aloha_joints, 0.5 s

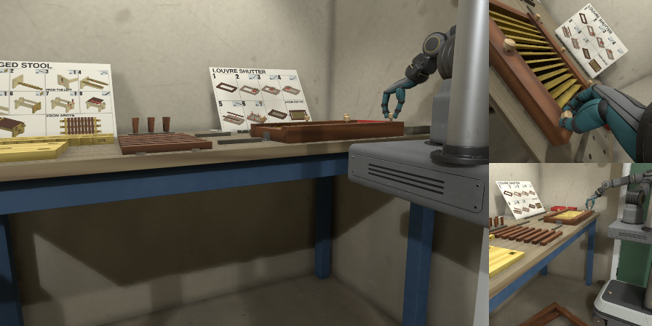R joints 111 60 93 125 -59 36 -6, 424 -144 867, 5 3 -100, 96 26 6, 11, tips 13 30 105, 18 54 106, 3 53 106. Torso joints 456. Base. Camera -389 582 893, 94 -29 -17, -30 -95 -2
[1.937, 1.049, 1.632, 2.187, -1.025, 0.622, -0.098, 0.14, 0.013, 0.030, 0.105, 0.018, 0.054, 0.106, 0.003, 0.053, 0.106, 0.456, 0.000, 0.000, 0.000]

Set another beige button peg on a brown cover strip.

[1.934, 1.047, 1.621, 2.193, -1.032, 0.612, -0.093, 0.00, 0.013, 0.035, 0.104, 0.018, 0.052, 0.106, 0.003, 0.051, 0.106, 0.455, 0.000, 0.000, 0.001]
